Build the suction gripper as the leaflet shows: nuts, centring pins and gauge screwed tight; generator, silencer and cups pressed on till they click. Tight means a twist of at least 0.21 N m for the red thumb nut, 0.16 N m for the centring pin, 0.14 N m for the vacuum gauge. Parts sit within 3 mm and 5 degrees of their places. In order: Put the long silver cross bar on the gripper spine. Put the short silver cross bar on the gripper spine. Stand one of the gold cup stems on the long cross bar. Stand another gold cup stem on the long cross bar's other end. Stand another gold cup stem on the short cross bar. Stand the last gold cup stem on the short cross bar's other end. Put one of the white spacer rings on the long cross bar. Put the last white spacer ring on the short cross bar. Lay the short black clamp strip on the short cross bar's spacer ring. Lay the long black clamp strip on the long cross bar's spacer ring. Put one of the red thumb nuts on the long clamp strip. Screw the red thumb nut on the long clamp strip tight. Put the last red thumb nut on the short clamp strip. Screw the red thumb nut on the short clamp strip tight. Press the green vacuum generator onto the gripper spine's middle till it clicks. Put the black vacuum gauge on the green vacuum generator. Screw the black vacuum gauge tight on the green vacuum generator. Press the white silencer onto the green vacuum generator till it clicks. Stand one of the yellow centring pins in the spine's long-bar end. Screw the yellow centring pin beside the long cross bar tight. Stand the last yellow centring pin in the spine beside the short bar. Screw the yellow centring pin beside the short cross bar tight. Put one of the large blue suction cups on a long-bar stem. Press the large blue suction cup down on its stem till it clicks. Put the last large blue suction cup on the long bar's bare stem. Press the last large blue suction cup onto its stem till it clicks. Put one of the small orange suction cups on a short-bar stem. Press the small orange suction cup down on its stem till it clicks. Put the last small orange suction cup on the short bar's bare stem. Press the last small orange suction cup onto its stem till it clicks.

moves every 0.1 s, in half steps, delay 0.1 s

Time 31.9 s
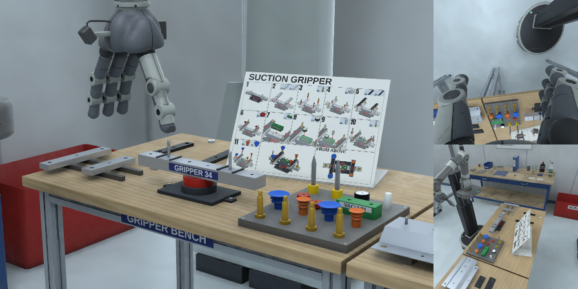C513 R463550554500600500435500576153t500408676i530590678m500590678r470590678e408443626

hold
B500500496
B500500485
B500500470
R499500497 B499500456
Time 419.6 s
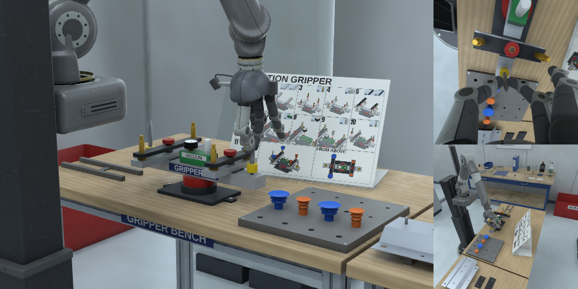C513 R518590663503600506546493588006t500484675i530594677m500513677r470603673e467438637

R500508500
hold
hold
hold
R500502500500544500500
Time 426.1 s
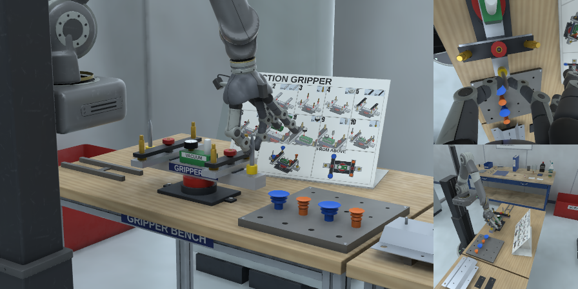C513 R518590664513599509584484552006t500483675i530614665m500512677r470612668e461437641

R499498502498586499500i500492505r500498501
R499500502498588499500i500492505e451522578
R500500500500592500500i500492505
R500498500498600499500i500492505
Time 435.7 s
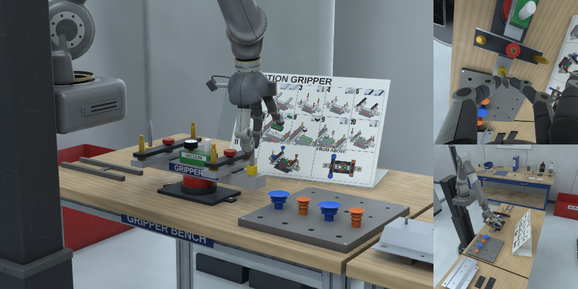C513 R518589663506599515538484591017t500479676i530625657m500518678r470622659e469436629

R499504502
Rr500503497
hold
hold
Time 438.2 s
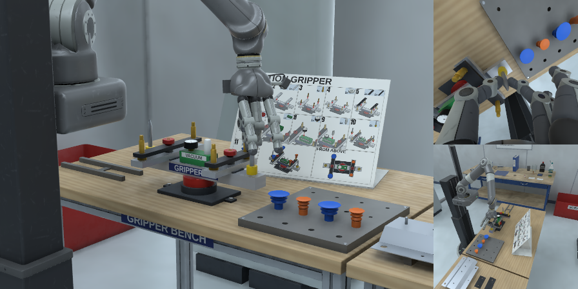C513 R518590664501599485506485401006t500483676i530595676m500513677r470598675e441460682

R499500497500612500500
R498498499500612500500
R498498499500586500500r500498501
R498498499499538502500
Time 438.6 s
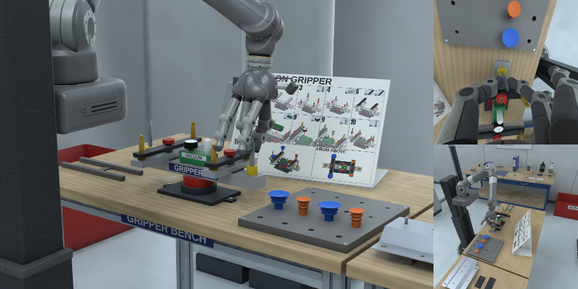C513 R518590664490599489433485427006t500483676i530595676m500513677r470596676e442471689

R498498499499508502500
hold
hold
Rt500508497m500490496
R496498500500488500500t500501500m500499500
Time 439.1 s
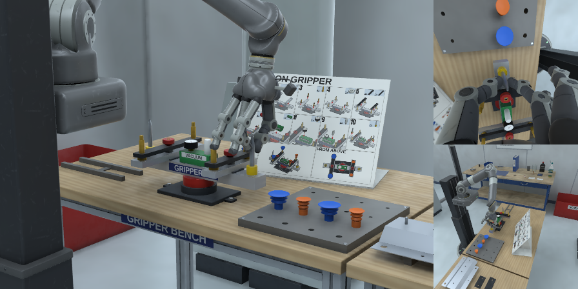C513 R518590664489599489430484430006t500483676i530595676m500513677r470594677e442472689

R496498500500448500500t500498500m500501500
R496498500500408500500t500497500m500503500
R496500500500388500500t500497499
R498500499500384500500
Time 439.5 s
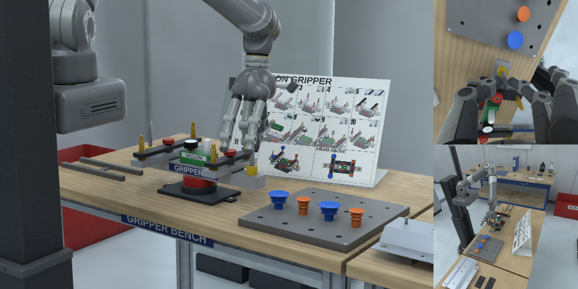C513 R518590664497599485481484403012t500480676i530595676m500515678r470594677e440464685

R499500497500384500500t500499500i500504498m500502500r500504498
R498498499500386500500i500516491m500502500r500517491
R498498499500386500500i500517491m500502500r500517491
R500500500500388500500i500516490r500516490
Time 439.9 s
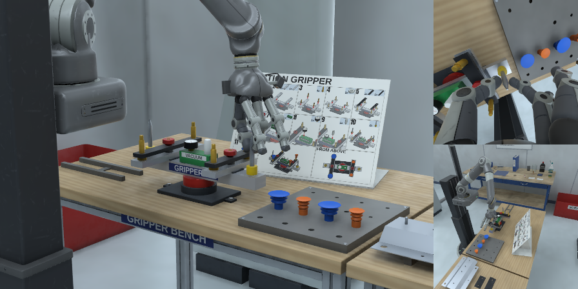C513 R518590663510599488564484425015t500479676i530607670m500517678r470607670e443450673

R500500500500390500500i500516489m500501500r500512491
R498498499502394501500i500513490r500511491
R499498497502402501500r500510492
R501498498500410500500i500504496
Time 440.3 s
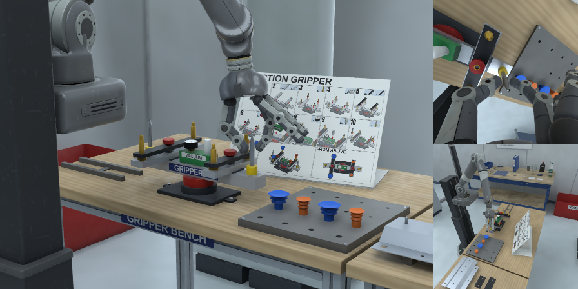C513 R518590664515599499599485496016t500479676i530623659m500518678r470621660e452440655

R500498500500414500500r500504497
R500498500502416501500i500501499
R501498498502414501500i500505496
R502500496502412501500i500505496
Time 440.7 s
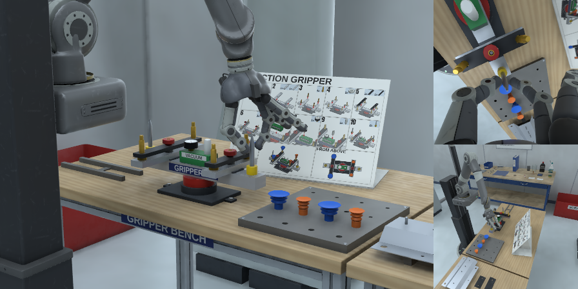C513 R518590664513599509579484559016t500479676i530622660m500518678r470625657e462436640

R501500498501412503500i500503497
R502498501501424503500
R501500498502458501500
Ri500503497
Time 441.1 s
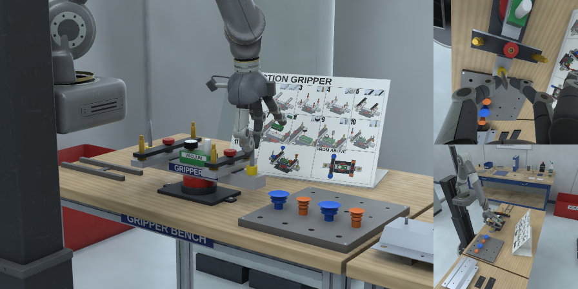C513 R518590664507599514538484591016t500479676i530622659m500518678r470624657e469437630

hold
hold
Rt500505500i500503498m500496500
R500500500499502502500
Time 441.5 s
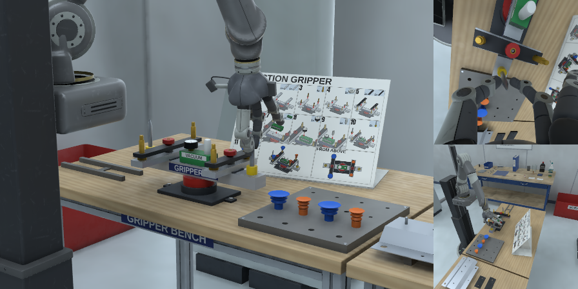C513 R518590664506599515538484591015t500480676i530623659m500518678r470624657e469437629

Rt500505500m500496500
R499500502500502500500t500500499m500495500
Rt500499499
R500500500500510500500t500504499m500497499
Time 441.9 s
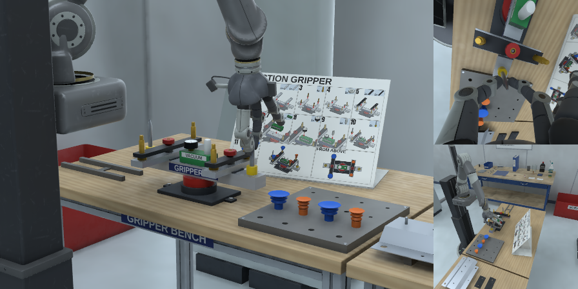C513 R518590664506599514539484591010t500481676i530624657m500514678r470624657e469437630

R500500500500542500500t500511497i500495504m500490495r500497502
R499500502500576500500t500516494i500493506m500482491r500493506
R499500502500588500500t500516494i500493506m500480490r500490508
R499500502498588499500i500492506m500479490r500492506
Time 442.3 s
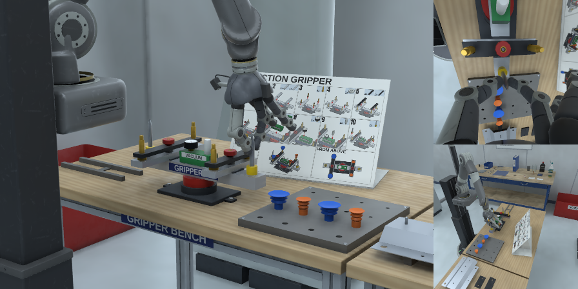C513 R518590664511599510577485562006t500484676i530619662m500513677r470616665e464436638

R499500502498588499500i500492506r500494504
R499500502499588497500i500492506r500498502e449514578
R501498503499586497500i500492505
R501500503498592499500i500492505r500502499
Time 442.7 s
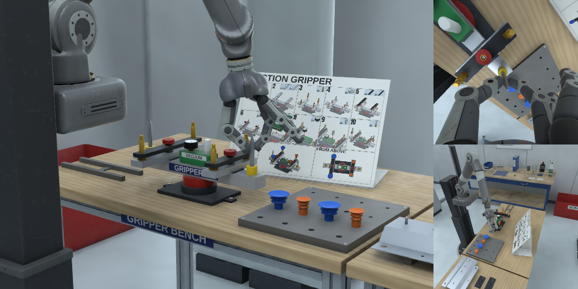C513 R518590664515599500599485499006t500484676i530610668m500513678r470608670e453439654

R502500501500604500500i500492505r500499500
R502500501500610500500i500492505r500497501
R500500500498612499500i500492504r500497502
R500500500498612499500i500495502r500495503
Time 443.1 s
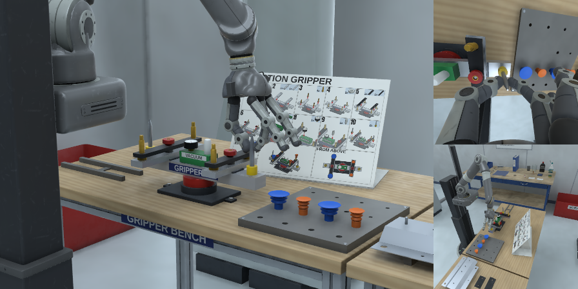C513 R518590664509599488557485419006t500484676i530599675m500513678r470606671e443450672

R501500498498612499500i500497501r500494503
R501500498498612499500i500497501r500497501
R501500498500612500500r500498501
R501500498500586500500r500496502
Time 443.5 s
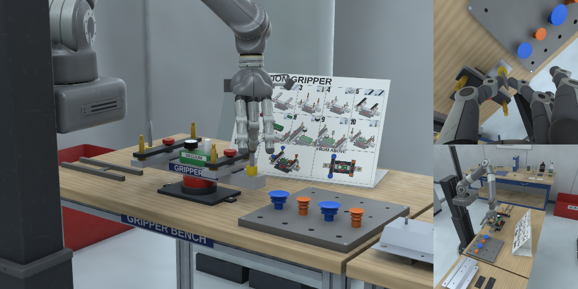C513 R518590664498599485484485402006t500484676i530596676m500513678r470601674e440464685

R499498497499540502500
hold
R498500499500498500500
hold
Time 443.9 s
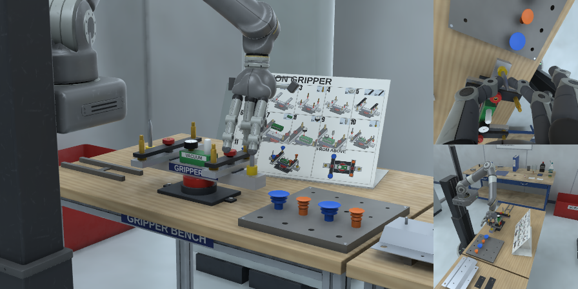C513 R518590664495599485467484407006t500484676i530595676m500513678r470597676e441466686

hold
Rt500507497m500489495
R498498499500490500500t500499500m500499500
R496498498500450500500t500498500m500501500
R496500498500408500500t500497500m500502500
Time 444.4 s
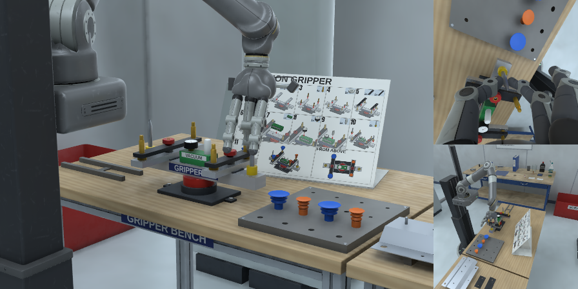C513 R518590664496599485475485404008t500483676i530595676m500514678r470597676e441464685

R496500498500388500500t500497500m500503500
R498500499500386500500
R500498500500386500500m500502500
R500498500500388500500i500513493m500502500r500513493
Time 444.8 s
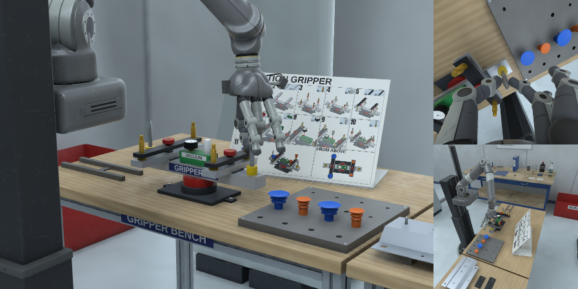C513 R518590664510599488564485425015t500479676i530595676m500517678r470597676e443450673

R499498497500390500500i500517491r500517490
R499500497500394500500i500517490r500516490
R501498498503402499500i500515490r500513491
R500498500502410501500i500513490r500512490
